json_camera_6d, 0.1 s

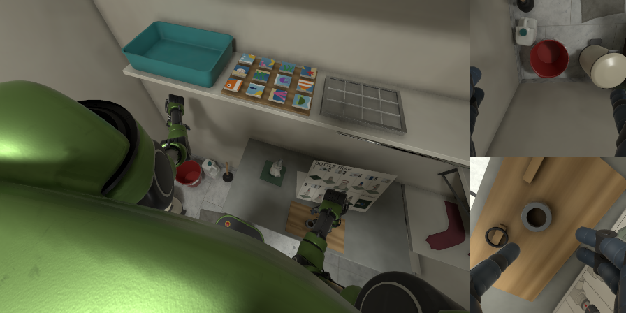R 451 341 847, -1 43 90, -30 -86 41, 57, tips 0 -38 145, 12 36 146, -12 37 146. L -344 -128 998, 0 46 89, -45 79 -41, 126, tips 0 75 145, 12 -74 147, -12 -74 147. Base. Camera 1029, 0 -45 -89
{"right": {"position": [0.451, 0.341, 0.847], "rotation": [-0.954, 0.265, -0.142, -0.301, -0.862, 0.408], "gripper": 0.057, "thumb": [0.000, -0.038, 0.145], "index": [0.012, 0.036, 0.146], "middle": [-0.012, 0.037, 0.146]}, "left": {"position": [-0.344, -0.128, 0.998], "rotation": [0.893, 0.400, -0.207, -0.450, 0.794, -0.408], "gripper": 0.126, "thumb": [0.000, 0.075, 0.145], "index": [0.012, -0.074, 0.147], "middle": [-0.012, -0.074, 0.147]}, "base": [0.000, 0.000, 0.000]}

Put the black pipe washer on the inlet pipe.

{"right": {"position": [0.473, 0.385, 0.848], "rotation": [-0.994, 0.091, -0.053, -0.104, -0.898, 0.427], "gripper": 0.057, "thumb": [0.000, -0.037, 0.145], "index": [0.012, 0.036, 0.146], "middle": [-0.012, 0.037, 0.146]}, "left": {"position": [-0.344, -0.128, 0.997], "rotation": [0.893, 0.400, -0.207, -0.450, 0.794, -0.408], "gripper": 0.126, "thumb": [0.000, 0.075, 0.145], "index": [0.012, -0.074, 0.147], "middle": [-0.012, -0.074, 0.147]}, "base": [0.000, 0.000, 0.000]}
